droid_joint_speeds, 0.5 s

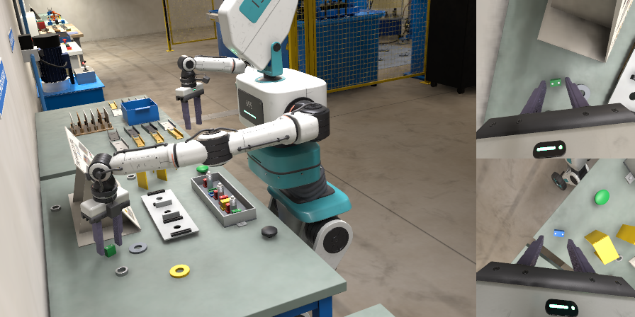R joints 85 120 -70 125 101 -101 -118, 208 -507 993, 0 0 -100, 83 56 0, 62. L joints 90 8 -100 30 105 -77 -41, 665 133 883, 8 -15 -99, -88 -47 0, 50. Torso joints 344. Base. Camera 708 1422 1606, -31 -88 -37, -93 36 -8

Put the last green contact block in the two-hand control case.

[0.00, 0.00, 0.00, 0.00, 0.00, 0.00, 0.00, 0.52, -0.02, 0.00, 0.00, 0.00, -0.01, 0.02, 0.00, 0.88, 0.000, 0.000, 0.000, 0.000]
